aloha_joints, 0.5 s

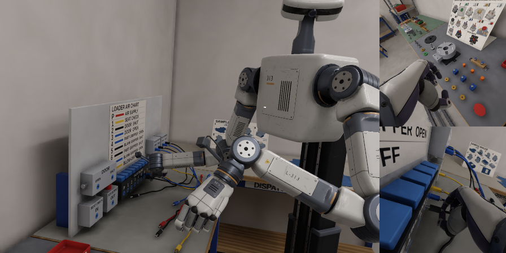R joints 2 17 21 72 -41 -83 122, 340 -631 42, 10 -43 -90, -67 -70 26, 0, tips 17 37 107, 19 52 108, 7 45 63, -10 43 55, -22 42 51. L joints 14 32 -28 120 6 -84 79, 523 198 229, 20 -29 -93, -82 -57 0, 18, tips 17 -24 106, 17 -70 107, 6 -44 74, -10 -40 66, -22 -39 60. Torso joints 937. Base. Camera 804 788 574, -41 -90 -16, -91 41 7
[0.241, 0.560, -0.494, 2.097, 0.113, -1.472, 1.374, 0.19, 0.017, -0.024, 0.106, 0.017, -0.070, 0.107, 0.006, -0.044, 0.074, -0.010, -0.040, 0.066, -0.022, -0.039, 0.060, 0.031, 0.295, 0.367, 1.265, -0.715, -1.456, 2.133, 0.00, 0.017, 0.037, 0.107, 0.019, 0.052, 0.108, 0.007, 0.045, 0.063, -0.010, 0.043, 0.055, -0.022, 0.042, 0.051, 0.937, 0.000, 0.000, 0.000]

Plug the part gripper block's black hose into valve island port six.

[0.251, 0.552, -0.501, 2.087, 0.109, -1.475, 1.372, 0.19, 0.017, -0.023, 0.106, 0.017, -0.070, 0.107, 0.006, -0.044, 0.074, -0.010, -0.040, 0.065, -0.022, -0.039, 0.060, 0.100, 0.321, 0.359, 1.174, -0.719, -1.432, 2.138, 0.00, 0.020, 0.057, 0.094, 0.023, 0.034, 0.094, 0.007, 0.045, 0.062, -0.010, 0.043, 0.055, -0.021, 0.042, 0.051, 0.937, 0.000, 0.000, 0.000]
